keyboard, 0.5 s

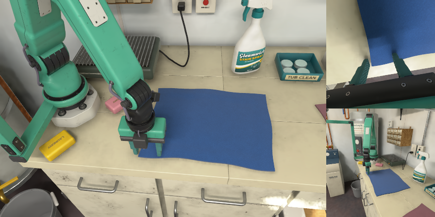R -84 568 365, 0 100 0, 99 0 -12, 55. Camera 1465, -5 74 67, 100 7 0

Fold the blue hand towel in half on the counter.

> f1 x6
